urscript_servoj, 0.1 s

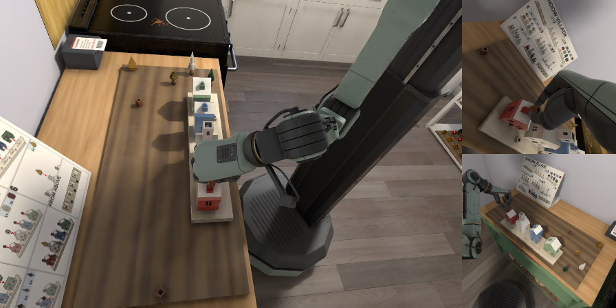R joints -21 12 112 -40 -103 22, 568 47 168, -14 -31 -94, 91 -42 0, 4, tips 19 38 149, 22 69 150, 8 53 78, -13 51 69. Torso joints 755. Base. Camera 765 324 695, -41 -47 -78, -86 49 15
servoj([-0.3655, 0.2176, 1.9477, -0.6934, -1.8054, 0.3860])
rq_move(246)
set_thumb([0.019, 0.038, 0.149])
set_index([0.022, 0.069, 0.150])
set_middle([0.008, 0.053, 0.078])
set_ring([-0.013, 0.051, 0.069])
set_torso([0.755])
set_base([0.000, 0.000, 0.0000])

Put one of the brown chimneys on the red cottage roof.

servoj([-0.3649, 0.2207, 1.9426, -0.6954, -1.8070, 0.3909])
rq_move(255)
set_thumb([0.021, 0.045, 0.147])
set_index([0.023, 0.062, 0.148])
set_ring([-0.013, 0.050, 0.069])
